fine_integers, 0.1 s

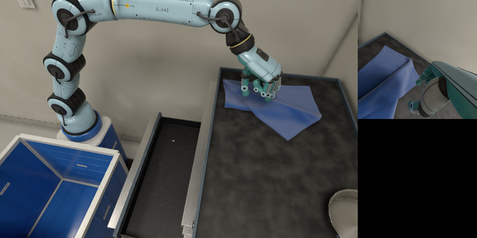R 194 -809 1058, -9 -2 -100, -20 -98 3, 29, tips 18 23 148, 18 88 149, 7 51 88, -12 48 79, -25 46 71. Camera -335 -696 1529, 62 17 -76, 22 -98 -4
19394,-80943,105823,30983,-3190,-1307,2890,1802,2302,14806,1798,8814,14893,737,5129,8848,-1179,4791,7884,-2549,4632,7091

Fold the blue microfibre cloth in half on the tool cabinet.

15095,-83303,106123,30644,-4281,1498,2911,1802,2282,14793,1823,8792,14939,734,5139,8869,-1181,4792,7884,-2524,4633,7085
